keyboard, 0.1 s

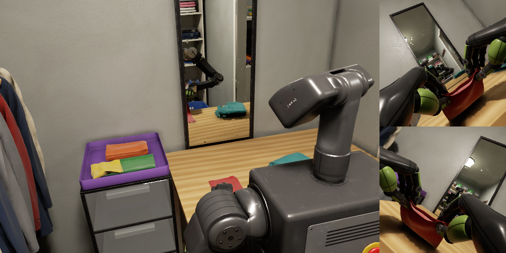R 202 694 947, -51 62 60, -35 -78 51, 0, tips 16 41 123, 21 55 125, 4 54 125, -12 50 122, -28 52 110. L 110 695 924, 18 62 76, -8 78 -61, 0, tips 18 -42 124, 21 -55 125, 4 -53 125, -13 -49 122, -27 -51 109. Base. Camera 1580, -2 40 92, 100 6 0

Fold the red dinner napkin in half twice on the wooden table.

R> a1 r5 w6 k1 L> a1 r5 w5 k1 thumb 0 1 0
